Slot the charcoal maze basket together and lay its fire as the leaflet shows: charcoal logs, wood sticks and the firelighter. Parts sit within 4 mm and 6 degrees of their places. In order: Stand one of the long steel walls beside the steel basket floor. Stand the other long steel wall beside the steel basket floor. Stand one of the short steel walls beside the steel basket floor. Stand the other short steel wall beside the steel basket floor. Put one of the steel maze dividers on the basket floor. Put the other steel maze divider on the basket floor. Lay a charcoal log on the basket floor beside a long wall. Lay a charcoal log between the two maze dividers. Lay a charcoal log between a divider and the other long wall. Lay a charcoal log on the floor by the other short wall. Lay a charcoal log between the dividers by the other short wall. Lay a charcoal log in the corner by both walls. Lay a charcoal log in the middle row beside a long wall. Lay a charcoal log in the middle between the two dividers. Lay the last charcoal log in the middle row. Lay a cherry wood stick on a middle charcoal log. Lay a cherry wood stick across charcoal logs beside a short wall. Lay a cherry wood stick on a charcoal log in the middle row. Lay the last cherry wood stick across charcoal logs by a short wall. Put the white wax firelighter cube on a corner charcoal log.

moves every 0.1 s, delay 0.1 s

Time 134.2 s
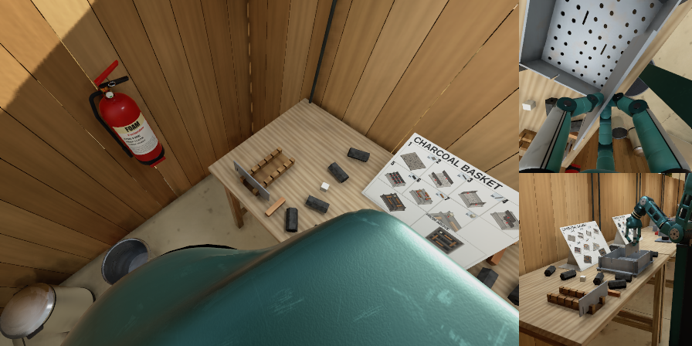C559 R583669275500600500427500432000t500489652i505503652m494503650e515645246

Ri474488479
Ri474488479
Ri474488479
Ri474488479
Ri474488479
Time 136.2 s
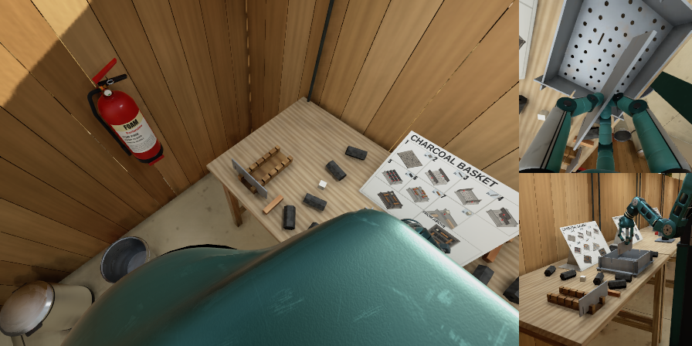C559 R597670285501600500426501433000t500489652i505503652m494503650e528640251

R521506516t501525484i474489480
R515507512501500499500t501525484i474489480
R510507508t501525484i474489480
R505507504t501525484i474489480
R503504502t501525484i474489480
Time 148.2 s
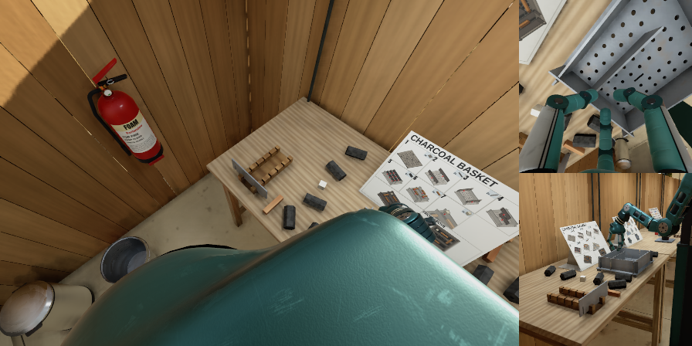C559 R597677298503600501450502413028t500478653i519511652m481511652e530639255

R488498509500483501500
R488498509500484500500
R488499509499484500500
R487499508499483501500
R488498509500483501500
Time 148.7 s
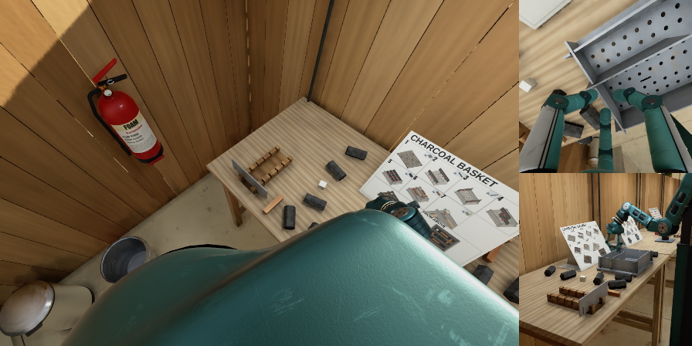C559 R591677302502600500479501402028t500478653i519511652m481511652e530639257

R488498509500484501500
R487498509500484501500
R487498508500484501500
R487498508500484500500
R487498509500484500500
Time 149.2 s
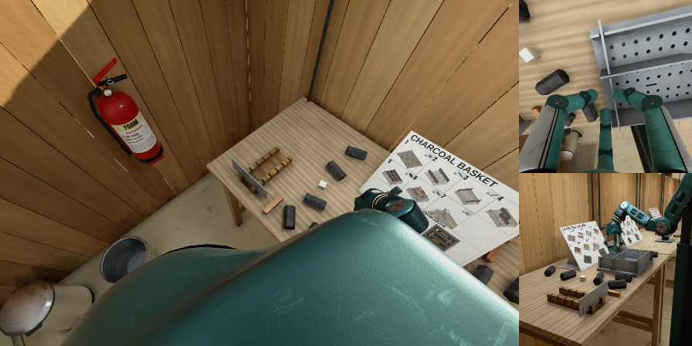C559 R584676307501600500508500400028t500478653i519511652m481511652e530638259

R488498510500483501500
R488499509499484501500
R488499508499485500500
R490498507500487500500
R492498506500489501500
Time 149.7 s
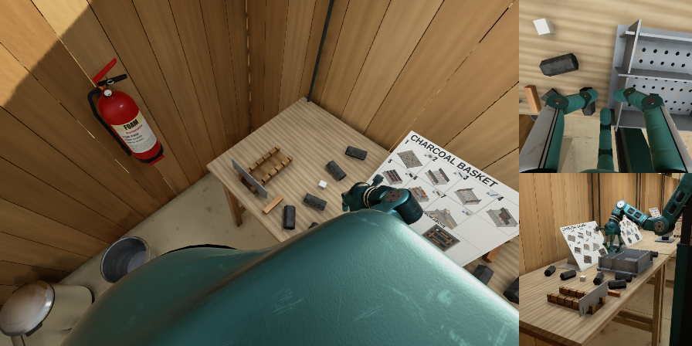C559 R578675312501600500536499407028t500478653i519511652m481511652e531637262

R494499504500493501500
R496500502500496500500
R499500501500498500500
hold
R500500500
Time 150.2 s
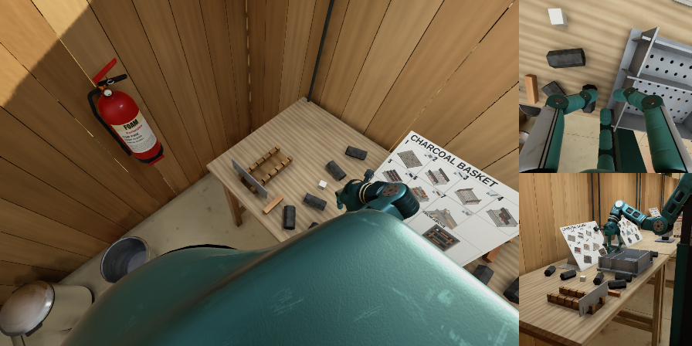C559 R576675313500600500546500411028t500478653i519511652m481511652e531636263

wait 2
R499500500
R499500501 B500500499
hold
B500500498
B500500497
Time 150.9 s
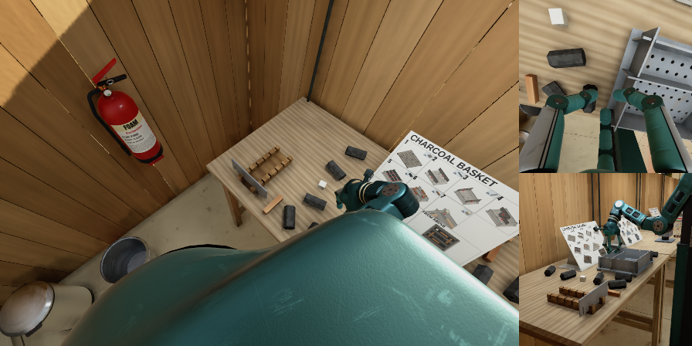C559 R575675314500600500545500411028t500478653i519511652m481511652e531636263

R499500500500499500500 B500500496
R498500501 B500500496
B500500496
R498500501 B500500495
R497500502500499500500 B500500494
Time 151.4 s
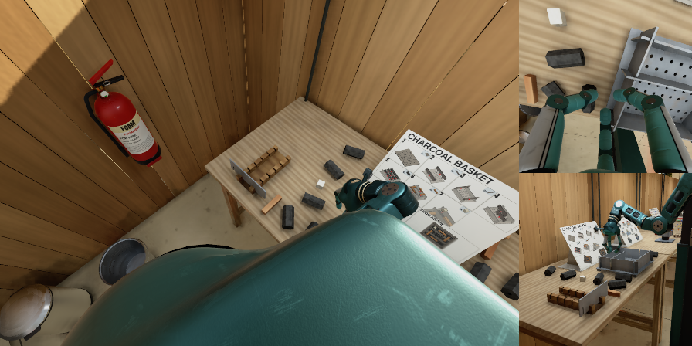C559 R575675314500600500546500411028t500478653i519511652m481511652e531637263

R496500503 B500500494
R496499503500499500500 B500500494
R496500502500499500500 B500500493
R496500502500498500500 B500500492
R496500502 B500500492
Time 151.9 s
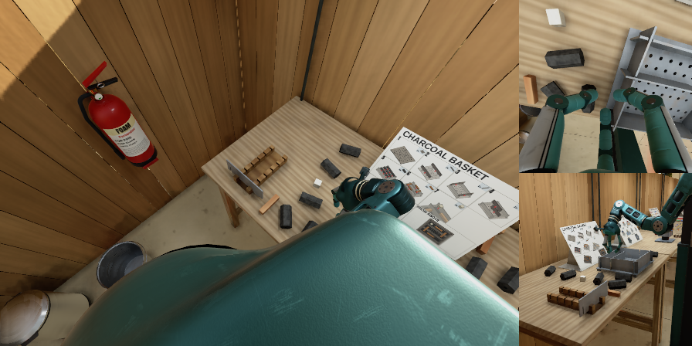C559 R573675315500600500548500412028t500478653i519511652m481511652e530637263

R495499503500499500500 B500500492
R495500504500498500500 B500500491
R495500504 B500500490
R494500504500498500500 B500500489
R493500503 B500500489
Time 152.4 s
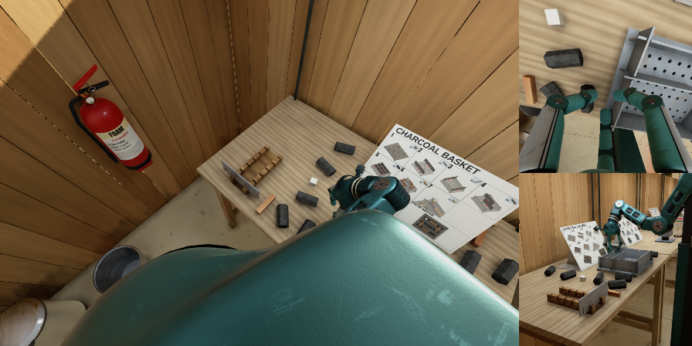C559 R570674317500600500551500414028t500478653i519511652m481511652e529637264

R493500504500498500500 B500500489
R493500504500498500500 B500500488
R493500505500497500500 B500500488
R493500504 B500500487
R492500505500498500500 B500500487
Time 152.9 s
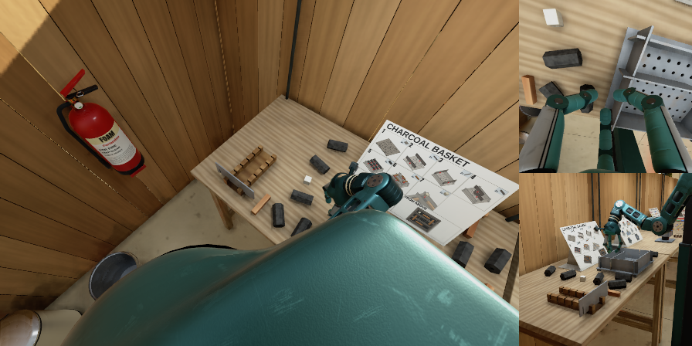C559 R566675319500600500554499416028t500478653i519511652m481511652e527637265

R491500505500497500500 B500500486
R491500505500497500500 B500500486
R491500505500497501500 B500500485
R491500505 B500500485
R490499505501497500500 B500500484
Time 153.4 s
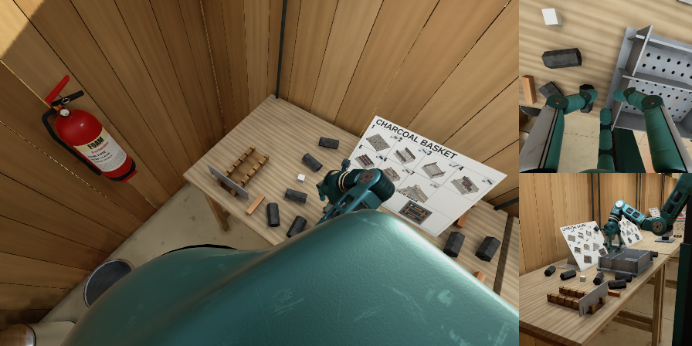C559 R562675322500600499558500418028t500478653i519511652m481511652e526638266

R489500505501497500500 B500500484
R489500505500497500500 B500500483
R489500505500497500500 B500500483
R489500505500497500500 B500500483
R488500505500497500500 B500500482
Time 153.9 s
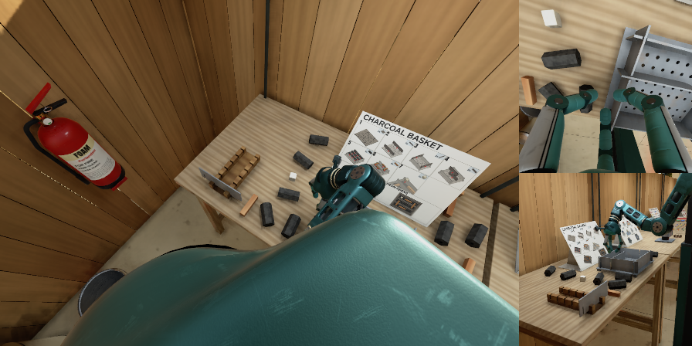C559 R556675325500600500562500422028t500478653i519511652m481511652e523638267

R487500506500496500500 B500500482
R487500506500496500500 B500500481
R487500505500496500500 B500500481
R487500505500497500500 B500500480
R487500505500497500500 B500500480
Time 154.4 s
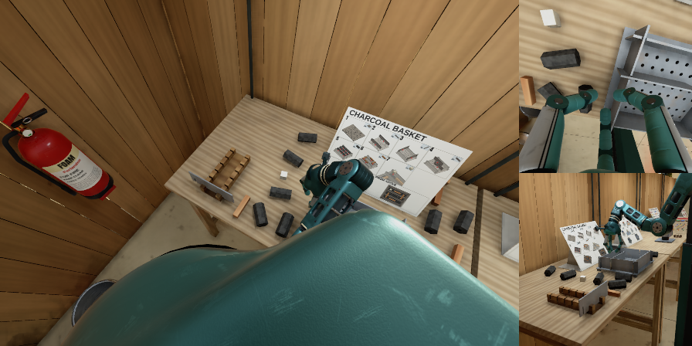C559 R549675328500600500567500426028t500478653i519511652m481511652e520639268

R486500505500496500500 B500500480
R485500505500496501500 B500500480
R485500505500496501500 B500500479
R485500504500496500500 B500500478
R485500504500496500500 B500500478
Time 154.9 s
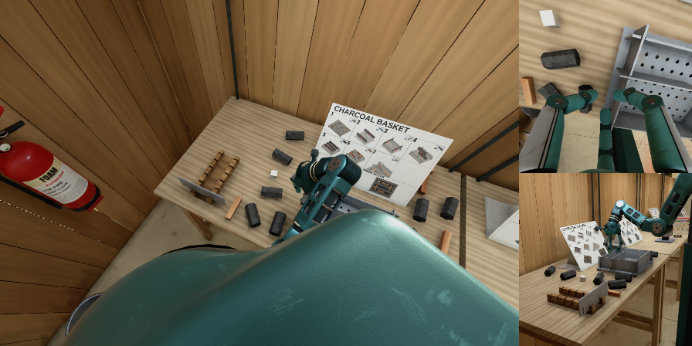C559 R542675330500600500573500431028t500478653i519511652m481511652e518639269

R484500504500496500500 B500500478
R484499505500495500500 B500500478
R484500504500495500500 B500500477
R484500504500496500500 B500500477
R483500503500496500500 B500500477
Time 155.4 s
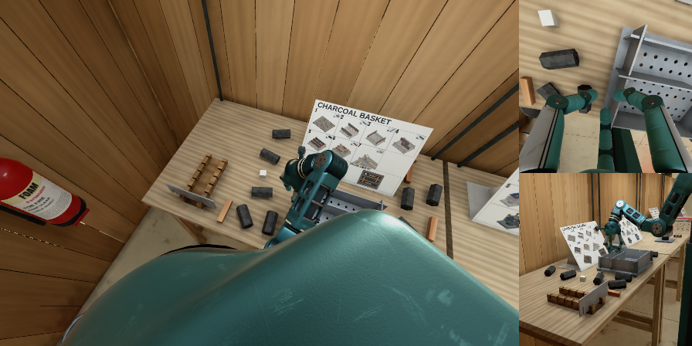C559 R533675333500600500578499437028t500478653i519511652m481511652e514640269

R482499504500495500500 B500500477
R482500503500495501500 B500500476
R482500502500496501500 B500500476
R482500502500496500500 B500500476
R482500502500495500500 B500500475
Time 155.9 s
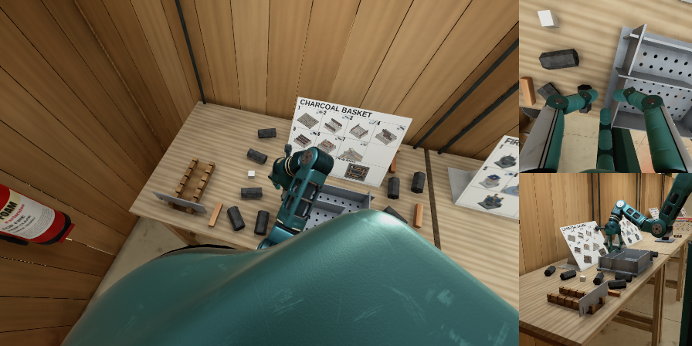C559 R524674334500600500583500444028t500478653i519511652m481511652e511641270

R482500502500495500500 B500500475
R482500502500495500500 B500500475
R481500502500495500500 B500500475
R481500501500495501500 B500500475
R480500500500495501500 B500500475
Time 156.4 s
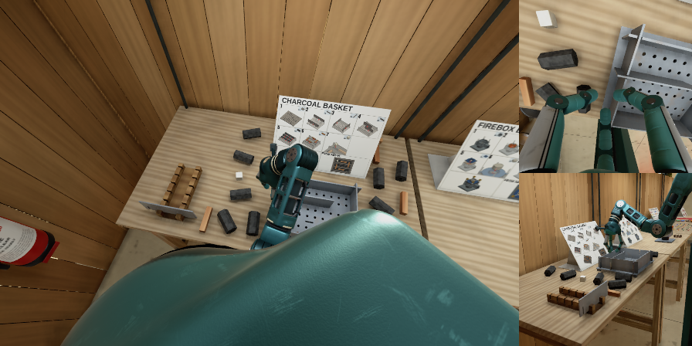C559 R514675335500600500587500452028t500478653i519511652m481511652e508641270

R480500500500495500500 B500500474
R481500500500495500500 B500500474
R481500500500495500500 B500500474
R480500499500495500500 B500500474
R480500499500495500500 B500500473
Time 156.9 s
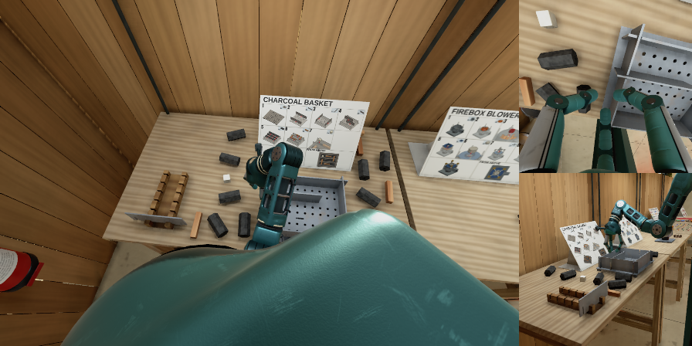C559 R504675335501600500592499460028t500478653i519511652m481511652e504642269

R480500498500495501500 B500500473
R480500498500495501500 B500500474
R480500498500495500500 B500500474
R480500498500495500500 B500500474
R480500497500495500500 B500500473
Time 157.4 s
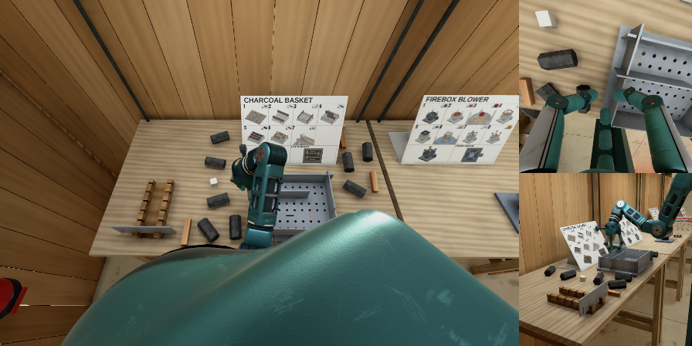C559 R493675334500600500595500468028t500478653i519511652m481511652e500642269

R480500496500494500500 B500500473
R480500496500494500500 B500500473
R480500496500495501500 B500500473
R480500495500495501500 B500500473
R480500495500495500500 B500500474
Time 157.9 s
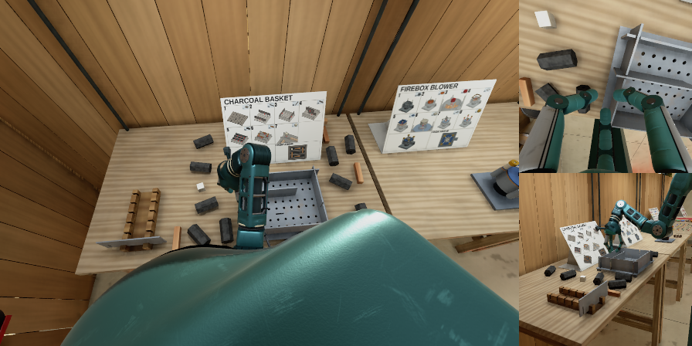C559 R483675332500600500598500478028t500478653i519511652m481511652e497643268

R480499494500494500500 B500500474
R480499494500495500500 B500500473
R481500494500495500500 B500500473
R481500494500495500500 B500500473
R481500493500494501500 B500500473
